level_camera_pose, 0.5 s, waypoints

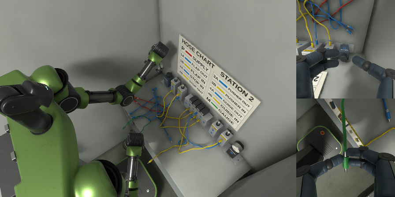R -180 1156 357, 21 97 14, 98 -22 0, 5, tips 0 -12 128, 12 10 131, -12 11 131. L -41 995 858, 0 100 0, -54 0 84, 24, tips 0 21 130, 12 -20 131, -12 -20 131. Base. Camera 1277, -8 85 52, 100 10 0
R455789339521597514598478500005t500500500i500500500m500500500 L490749465500600500446500584024t500500500i500500500m500500500 B500500500

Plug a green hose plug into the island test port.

R458784339546583530586450506000t500507496i500493496m500492496 L490749464500600500446500584024
